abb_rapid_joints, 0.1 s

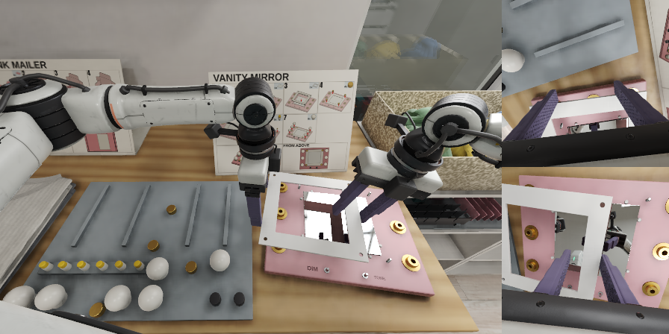R joints 88 44 -91 103 -85 77 56, 453 -139 92, -1 21 -98, 5 -98 -21, 52. L joints 85 27 -88 100 86 -86 -14, 441 67 84, 0 -7 -100, 100 6 0, 100. Torso joints 305. Base. Camera 148 19 514, 67 16 -73, 23 -97 0
T_ROB_R: MoveAbsJ [87.5,44.0,-91.3,103.3,-85.3,77.3,55.5], vmax, fine, tool0;
T_ROB_R: g_MoveTo 52.2;
T_ROB_L: MoveAbsJ [84.7,27.3,-88.4,100.3,86.3,-86.2,-13.7], vmax, fine, tool0;
T_ROB_L: g_MoveTo 100.4;
Set_torso [304.7];
Set_base [0.0,0.0,0.0];

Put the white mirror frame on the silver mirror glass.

T_ROB_R: MoveAbsJ [86.8,45.3,-90.5,102.8,-84.1,76.2,52.7], vmax, fine, tool0;
T_ROB_R: g_MoveTo 50.0;
T_ROB_L: MoveAbsJ [84.5,24.7,-88.0,98.6,86.0,-85.1,-12.4], vmax, fine, tool0;
